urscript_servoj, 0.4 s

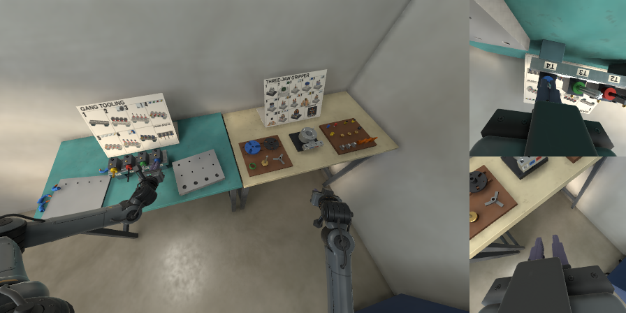R joints -3 12 -3 112 -2 -71 10, 530 -296 984, 60 -11 -79, -4 -99 11, 20. L joints 18 71 -75 101 45 -46 -104, 479 502 956, 81 41 -42, -47 88 -2, 5. Torso joints 559. Base. Head 15 60. Camera 224 16 1675, 49 13 -86, 26 -97 0
servoj([-0.0503, 0.2039, -0.0550, 1.9502, -0.0294, -1.2473, 0.1665]) # right
rq_move(200) # right
servoj([0.3144, 1.2328, -1.3091, 1.7715, 0.7917, -0.8003, -1.8105]) # left
rq_move(242) # left
set_torso([0.559])
set_base([0.000, 0.000, 0.0000])
set_head([0.2603, 1.0387])

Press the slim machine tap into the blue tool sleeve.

servoj([-0.0454, 0.2049, -0.0590, 1.9457, -0.0267, -1.2463, 0.1677]) # right
servoj([0.3163, 1.2167, -1.3054, 1.7511, 0.8162, -0.7919, -1.8124]) # left
rq_move(255) # left
set_base([0.000, 0.000, -0.0002])
